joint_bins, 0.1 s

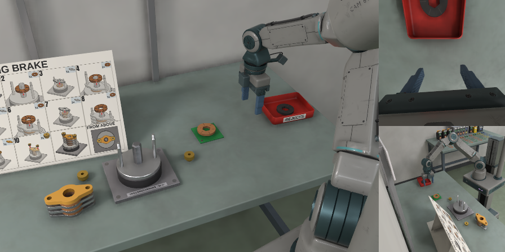R joints 55 47 54 91 -41 64 -70, 579 -188 922, 0 0 -100, -99 16 0, 76. Torso joints 481. Camera -237 526 1657, 68 -40 -61, -52 -86 -1

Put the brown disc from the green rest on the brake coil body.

120 128 128 131 127 126 138 177 129
